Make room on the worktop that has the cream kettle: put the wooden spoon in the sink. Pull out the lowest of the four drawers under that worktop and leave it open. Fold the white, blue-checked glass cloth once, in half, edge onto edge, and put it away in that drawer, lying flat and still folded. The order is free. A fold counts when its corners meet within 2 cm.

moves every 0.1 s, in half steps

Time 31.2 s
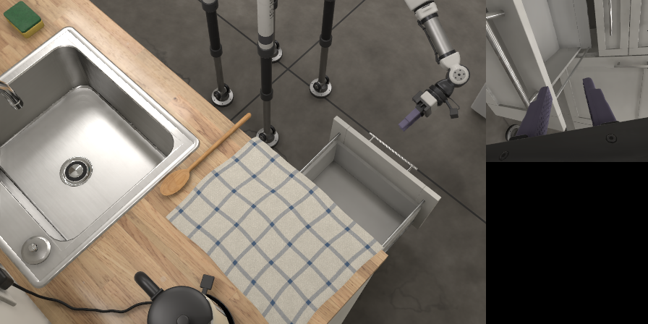C565 R604914468427541445471409470040e606856573

hold
hold
hold
hold
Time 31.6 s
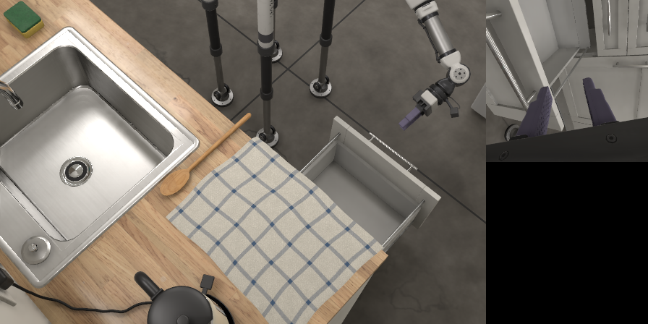C565 R604913468427541445471409470040e606854573

R498494498500502498490
R482476489500508492500
R461456478497514484500
R445438468497520476500
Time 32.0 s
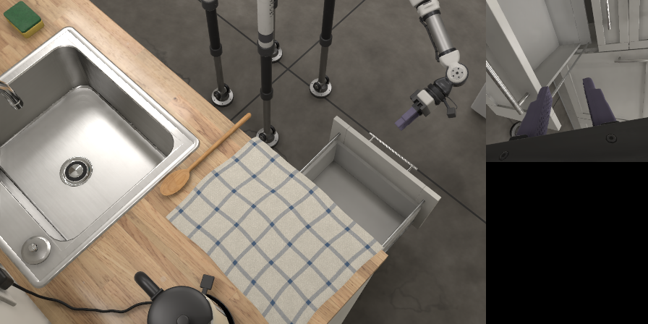C565 R599907465427547450462412473034e608851574

R436426465497524474500
R434422463497526472500e543458482
R434422461495526472500
R434422461495524472500
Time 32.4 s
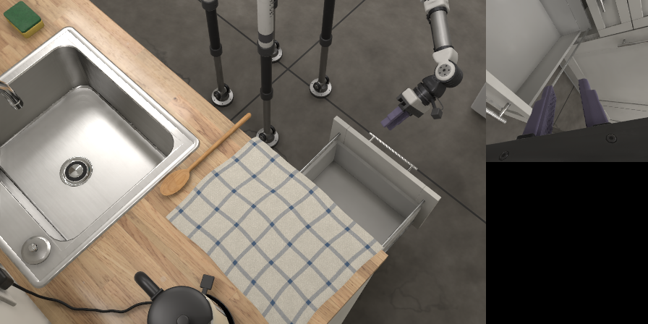C565 R585891457430560462441421485030e617842570

R434422461495526472500
R436424463495526470500
R436424463495526470500
R434422465495524472500e542444414
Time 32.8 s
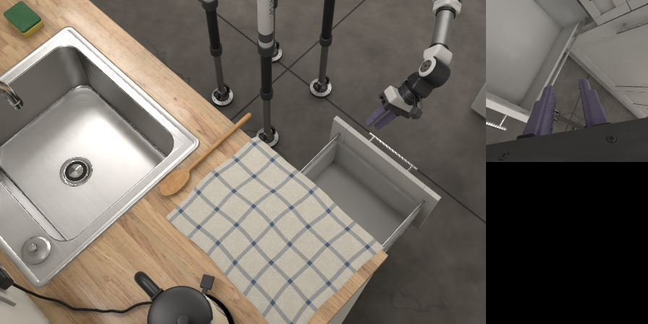C565 R571875449438573472423436500030e628830556

R433422467497524474500
R431424471497524474500
R429424473495524474500
R427424477495522474500
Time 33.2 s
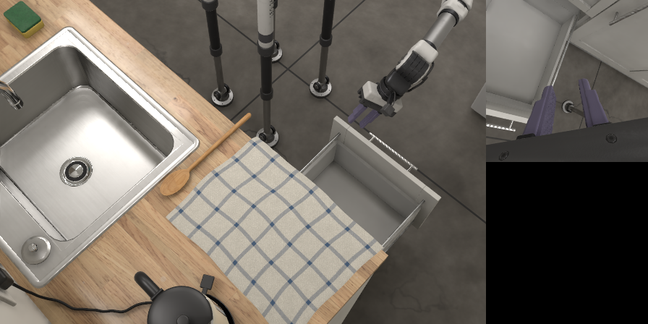C565 R557859443449584479414452516030e635816535

R425424481497522474500
R423424485497522476500
R423424487497522476500
R421426489497522476500
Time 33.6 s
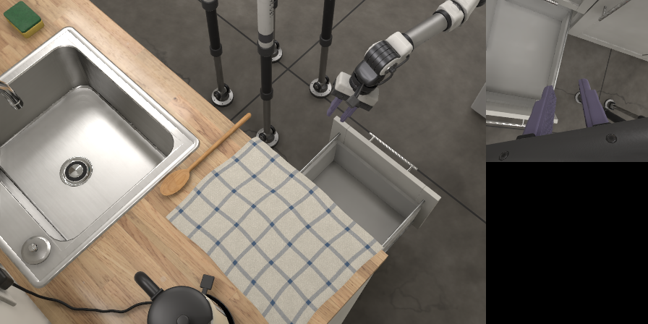C565 R541843440462591484410468531030e633799510

R420426491497522476500
R420426493497522476500
R420426495497522476500
R420426495497520478500
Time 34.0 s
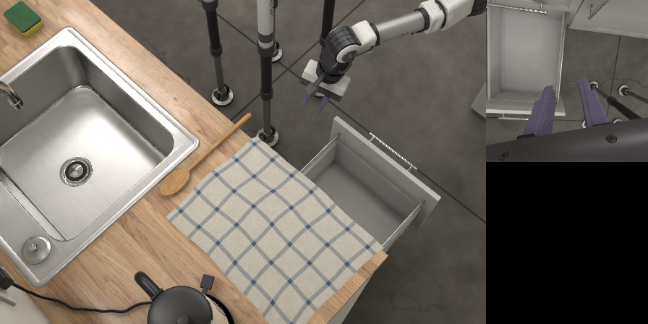C565 R524827439477596487412485545030e621781488

R420426493497520478500
R420426493497522476500e405428424
R420426493497522476500e397438430
R420426491495522476500e393462431
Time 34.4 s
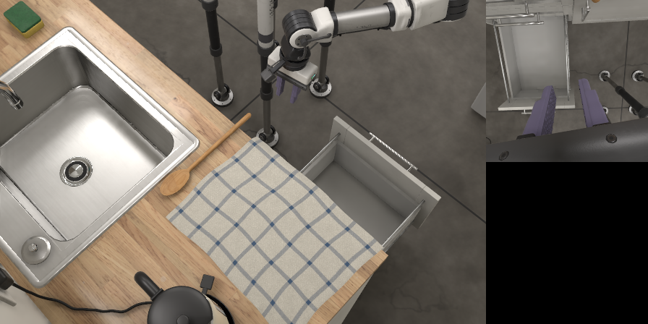C565 R507812438491599487419501559030e601765472

R419432489497520478500e389468439
R419446481497518480500e390464453
R423466473497516482500e396468464
R432492463497510488500
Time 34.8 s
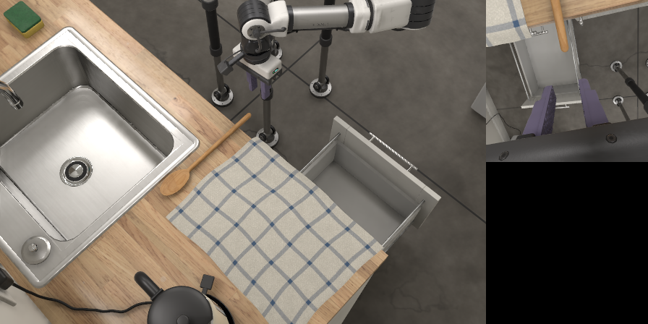C565 R491802434504599486428512568030e579758461

R446514456498506494500
R462524462
R477524471
R489516484
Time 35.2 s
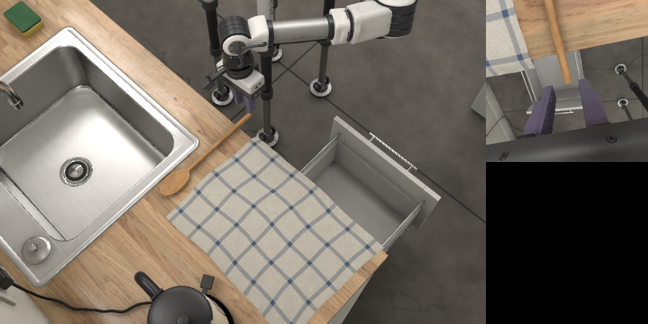C565 R483806427505599485429514569030e568760457

R496506494500500500500
hold
hold
R500518498
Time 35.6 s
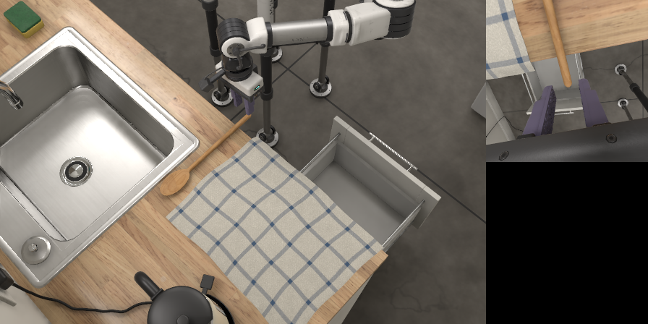C565 R483807426505599485429514569030e567760457

R500538496
R500544494
R502540496
R502532496
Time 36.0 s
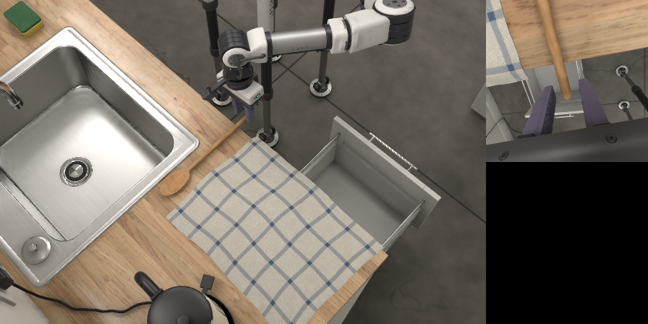C565 R483815425505599485429514569030e568763456

R502528496
R500516498
hold
hold
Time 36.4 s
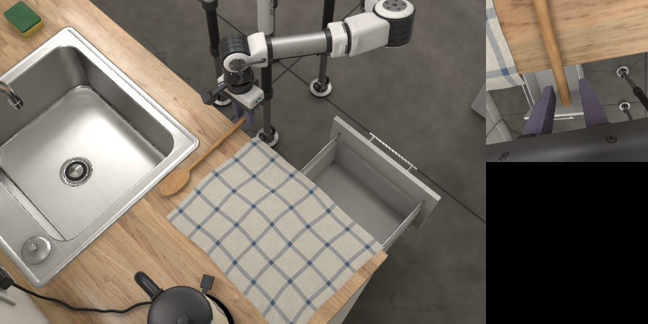C565 R483818425505599485429514569030e568765455

R500500500500500500470
hold
hold
hold
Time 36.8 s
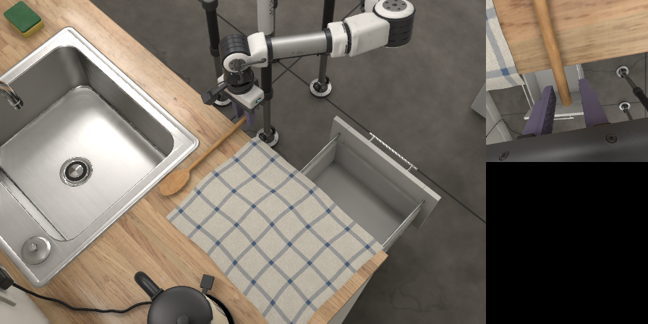C565 R483818425505599485429514569027e568765455

hold
hold
hold
hold
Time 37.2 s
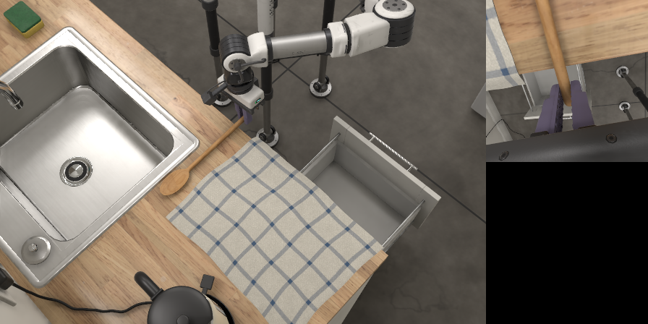C565 R483818425505599485429514569011e568765455

hold
hold
R504480504
R513462511
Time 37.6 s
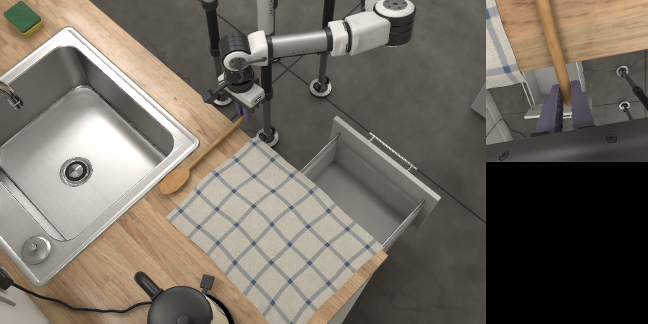C565 R484816426505599485429514569011e568764455

R527460527
R544474542
R562486555
R575494567500500500500
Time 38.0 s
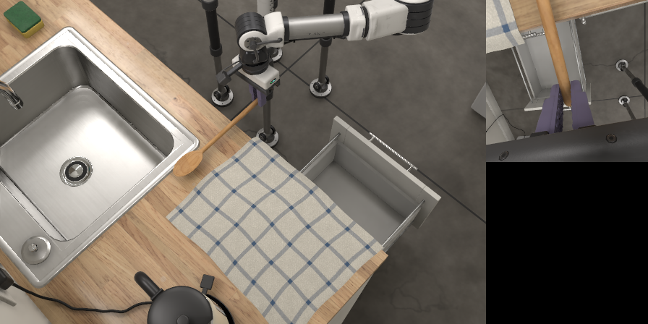C565 R494811435505599485429514569011e578761460

R579498573e586502540
R581500573e586508544
R581500573
R581498573
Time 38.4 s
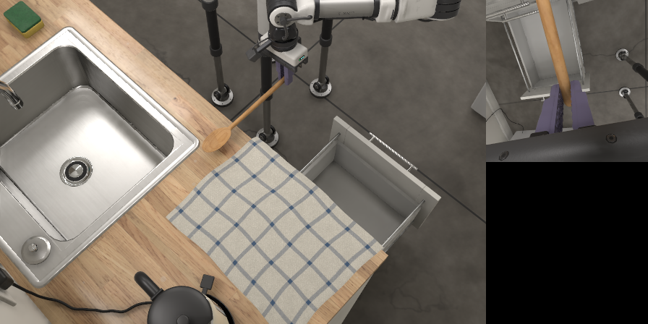C565 R511810450505599484430514569011e595761469

R581498571
R585500566
R592504548502502500500e585538570
R599508526
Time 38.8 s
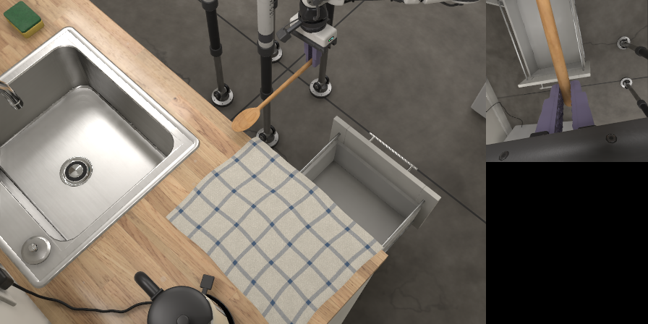C565 R529811461505599485430514570011e613765483

R600512496e576536587
R599516470e562518591
R596516454e549524578
R594518448
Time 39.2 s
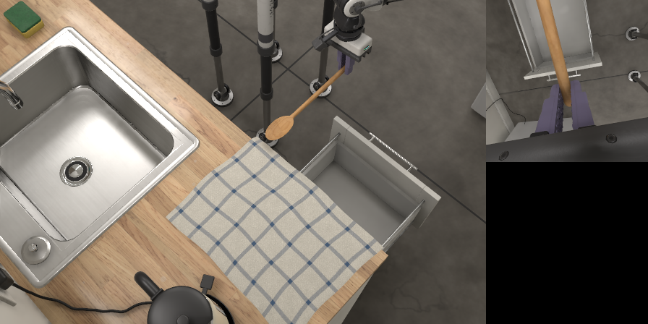C565 R549814455505599486430514570011e626772501

R592518446e531520559
R588518444e522500557
R582522444e516506541
R572528445
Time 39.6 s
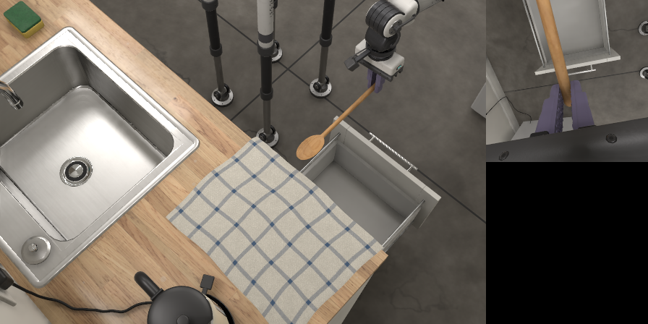C565 R567818444505599486430514570011e631775511

R558532447
R546534452
R536538454498500500500
R530540455
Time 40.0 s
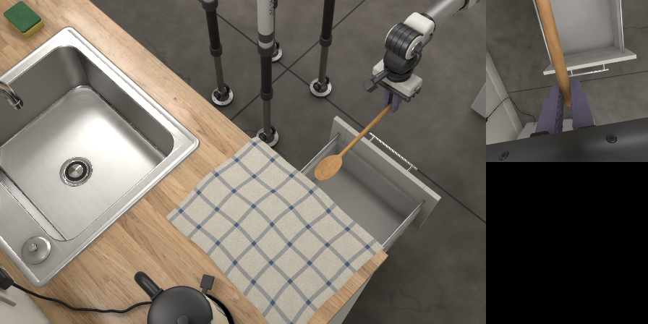C565 R577826434505599485430514570011e632780511

R524534463
R517524473
R507512486
hold
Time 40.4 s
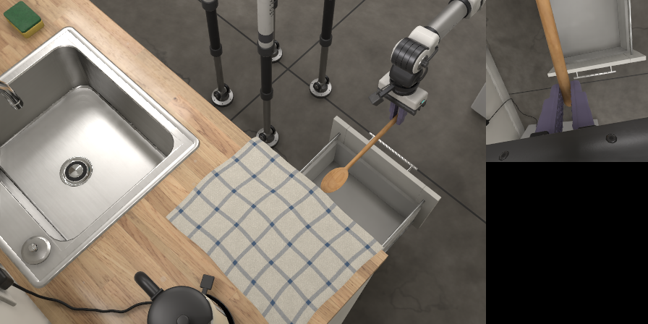C565 R580830429505599485430514570011e632783509

hold
hold
R491500488
R485498477
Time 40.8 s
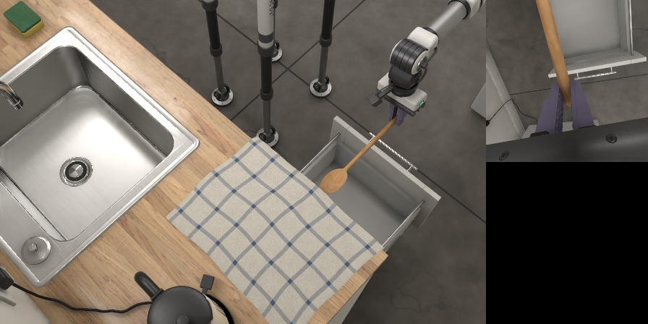C565 R578830427505599485430514570011e631783508

R483488473
R485478479
R491468486
R496462494
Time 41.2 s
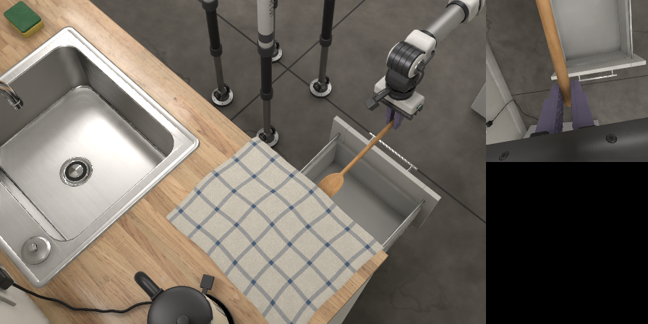C565 R576825423505599485430514570011e629780503

R498460496
R496462496500500502500
R492472492
R485482485
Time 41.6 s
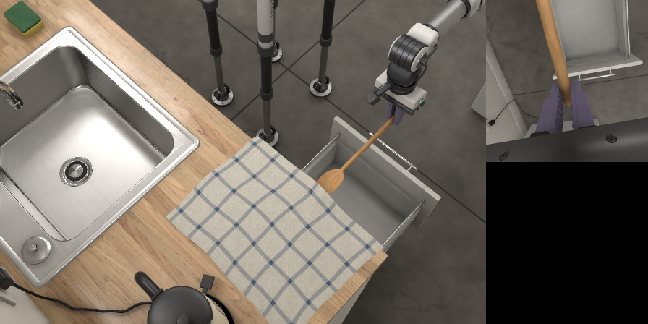C565 R575819422504599485430514570011e628776502

R477492477
R471496471
R467498467
R464498463
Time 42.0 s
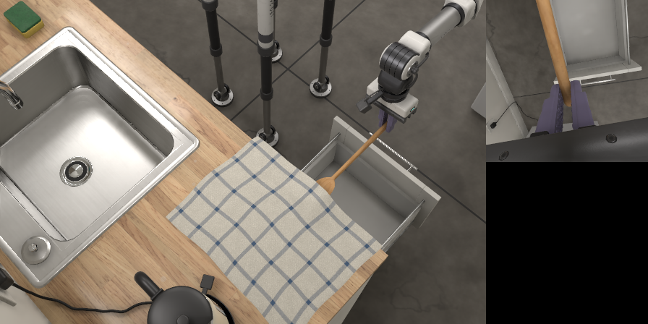C565 R569818416504599486430513570011e624775495

R462500462
R460500462
R460500462
R460498462
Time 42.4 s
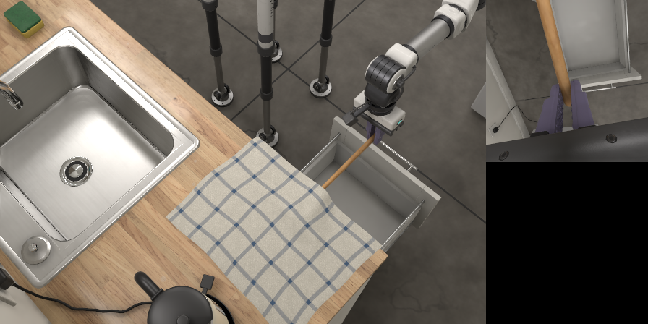C565 R560818408504599486430513570011e618774485

R462500460e466504455
R462500460
R462500462
R460500462
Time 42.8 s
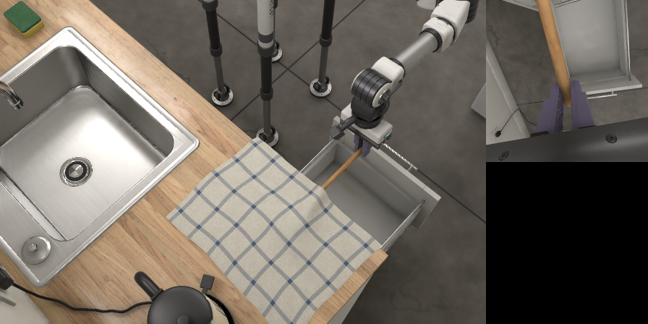C565 R552818400504599486430513570011e610774477

R460500462
R460500462
R462498462
R462498462
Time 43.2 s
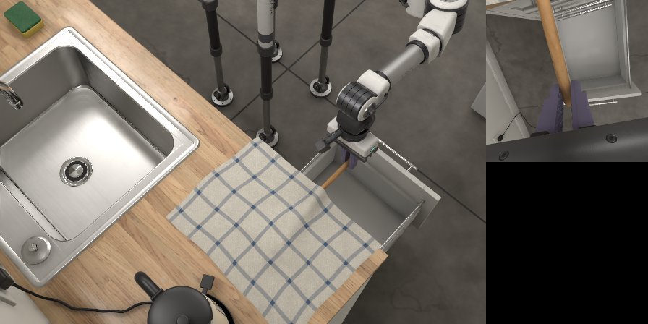C565 R544818392504599486430513570011e602774469

R460500462
R460500462
R460500462
R462498462
